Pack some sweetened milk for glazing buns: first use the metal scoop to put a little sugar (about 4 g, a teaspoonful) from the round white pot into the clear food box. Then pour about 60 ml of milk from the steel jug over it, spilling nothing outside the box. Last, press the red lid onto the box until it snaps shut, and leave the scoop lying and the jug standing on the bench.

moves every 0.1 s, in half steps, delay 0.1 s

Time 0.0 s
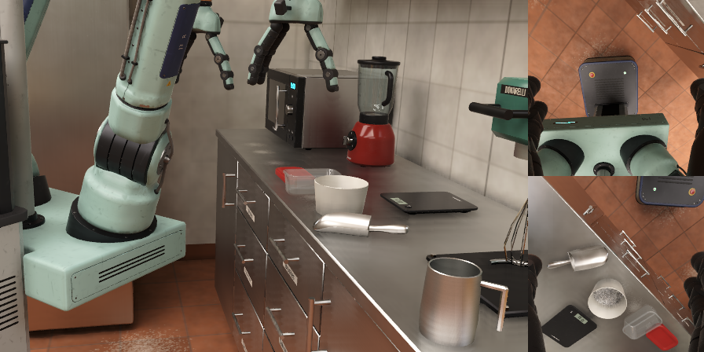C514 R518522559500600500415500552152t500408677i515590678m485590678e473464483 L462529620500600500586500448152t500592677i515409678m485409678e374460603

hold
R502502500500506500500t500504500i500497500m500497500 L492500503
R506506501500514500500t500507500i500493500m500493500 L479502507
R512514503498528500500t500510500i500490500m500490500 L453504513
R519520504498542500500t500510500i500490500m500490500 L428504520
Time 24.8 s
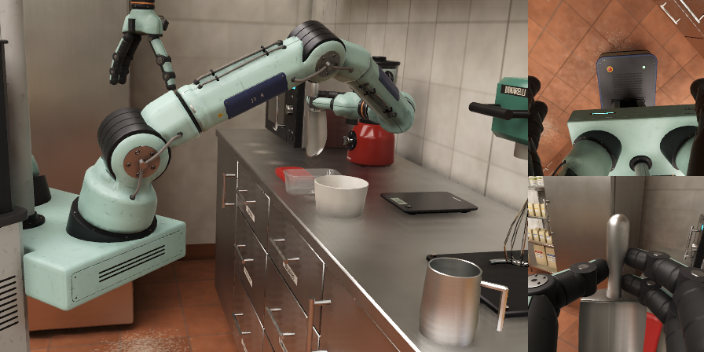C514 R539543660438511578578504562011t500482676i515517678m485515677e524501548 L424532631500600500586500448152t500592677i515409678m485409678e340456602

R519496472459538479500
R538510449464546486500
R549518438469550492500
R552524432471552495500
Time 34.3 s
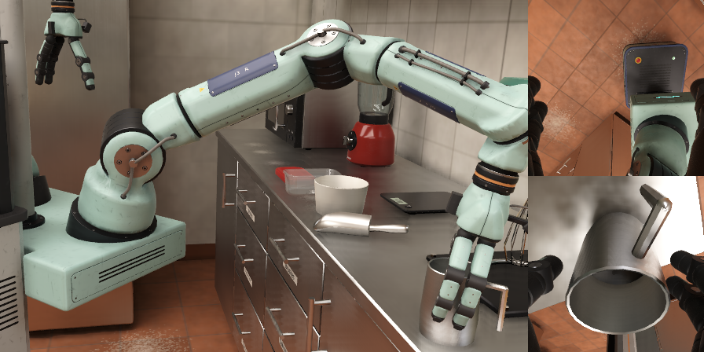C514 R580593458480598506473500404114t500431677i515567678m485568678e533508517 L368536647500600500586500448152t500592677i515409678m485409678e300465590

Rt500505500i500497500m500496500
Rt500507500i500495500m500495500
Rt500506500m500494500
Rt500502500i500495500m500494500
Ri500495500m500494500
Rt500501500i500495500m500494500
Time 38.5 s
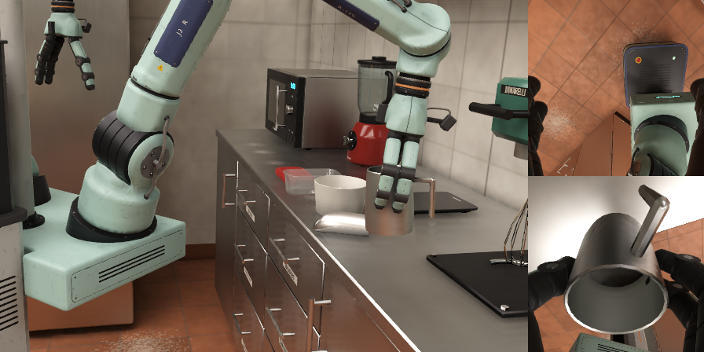C514 R560566508489599499487497401074t500449676i515547678m485545678e485463507 L368536647500600500586500448152t500592677i515409678m485409678e300465590

R470494606499490494500
R474494606499492494500 L500500500
R476496605500492496500
R476496607500492496500
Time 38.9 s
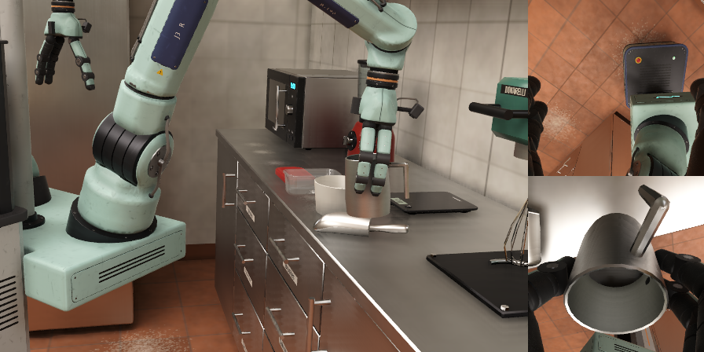C514 R554566530493600497494496400074t500449676i515547678m485545678e482462505 L368536647500600500586500448152t500592677i515409678m485409678e300465590

R478496607499492494500
R480496607499490494500
R484496607500490496500
R486494608500492496500
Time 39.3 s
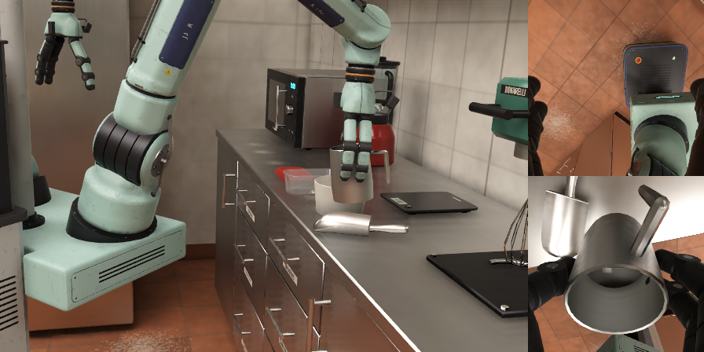C514 R549565554497600495501495400074t500449676i515547678m485545678e483461514 L368536647500600500586500448152t500592677i515409678m485409678e300465590

R486496608499492494500
R488496606499492494500
R492496608501490494500
R494494607501490494500
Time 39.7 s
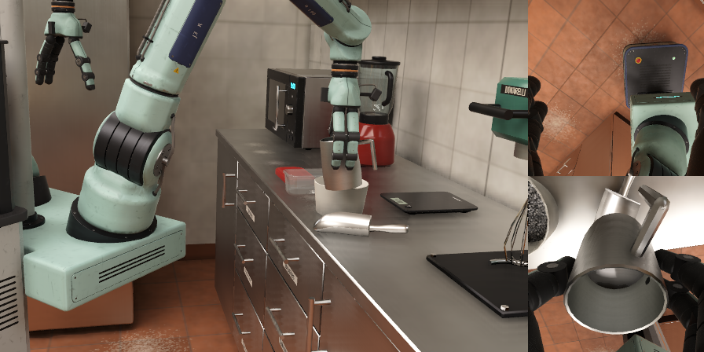C514 R547565577501600494506494400074t500449676i515547678m485545678e484462529 L368536647500600500586500448152t500592677i515409678m485409678e300465590

R496494607499492494500
R496496607499492494500
R501498609501492494500
R503496608501490494500
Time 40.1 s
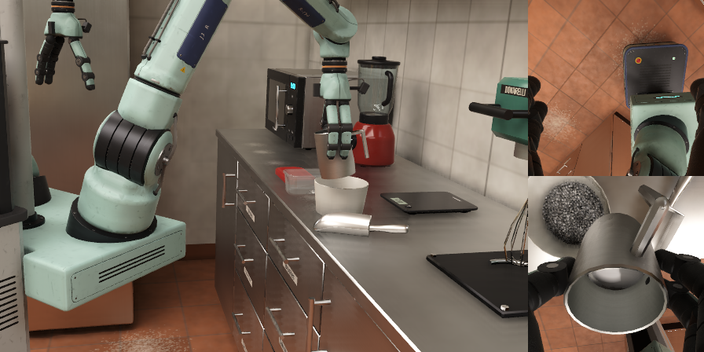C514 R546564600505600493513492401074t500449676i515547678m485545678e485466546 L368536647500600500586500448152t500592677i515409678m485409678e300465590

R504494606501492494500
R504496606501492492500
R504498604501492492500
R504500600501492488500
